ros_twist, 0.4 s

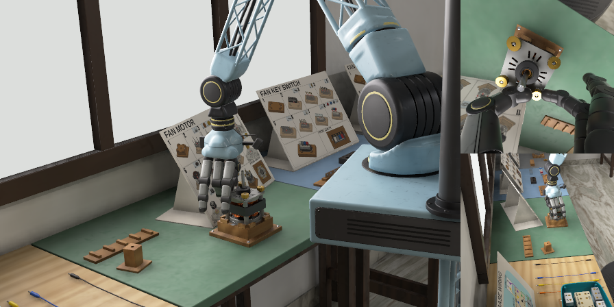R 566 -245 918, 0 0 -100, -10 99 0, 14, tips 0 -21 157, 30 95 176, 0 17 159, -30 96 176. Base. Camera -184 1257 1524, 42 -86 -29, -90 -42 -6

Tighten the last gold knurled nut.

twist: {linear: {x: 0.001, y: 0.000, z: 0.000}, angular: {x: 0.00, y: 0.00, z: 0.00}}
gripper: {position: 0.024}
thumb: {thumb_x: 0.000, thumb_y: -0.026, thumb_z: 0.006}
index: {index_x: 0.000, index_y: 0.011, index_z: -0.002}
middle: {middle_x: 0.000, middle_y: 0.033, middle_z: 0.011}
ring: {ring_x: 0.000, ring_y: 0.007, ring_z: -0.003}
cmd_vel: {linear: {x: 0.000, y: 0.000}, angular: {z: 0.000}}
